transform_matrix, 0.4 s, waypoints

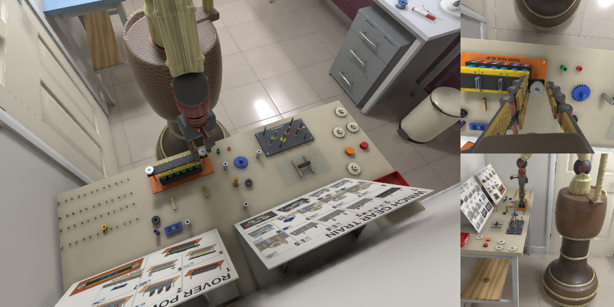R 459 -148 101, 0 0 -100, 9 100 0, 32. Base. Camera 812 -298 774, -38 29 -88, 57 82 2
matrix: -0.996 0.092 0.005 0.459 0.092 0.996 0.000 -0.148 -0.005 0.000 -1.000 0.101; gripper: 0.032
base: 0.000 0.000 0.000

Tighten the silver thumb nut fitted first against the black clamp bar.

matrix: -0.728 -0.685 -0.003 0.458 -0.685 0.728 -0.003 -0.147 0.004 0.000 -1.000 0.102
